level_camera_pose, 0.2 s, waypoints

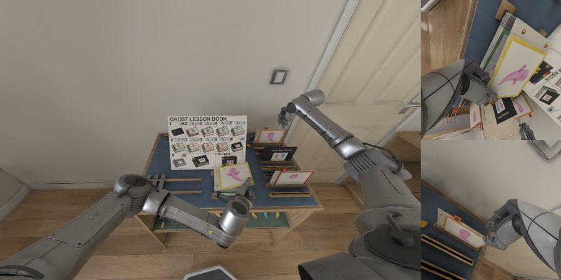R 432 487 694, 0 100 -1, -2 1 100, 18, tips 16 34 134, 25 68 136, 6 68 136, -11 69 132. L 173 570 352, 50 -5 87, -10 -100 0, 0, tips 17 -42 135, 25 -60 135, 7 -57 136, -11 -46 60. Base. Head -12 41. Camera 1464, 0 67 75, 100 0 0
R608622424500600499498501600018t500500500i500500500m500500500r500500500 L543642338550495587490400500000t500500500i500500500m500500500r500500500 B500500500 E500500

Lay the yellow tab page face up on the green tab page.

Rt499500500 L543643338550495587490400500000t495481493i498510496m499508496
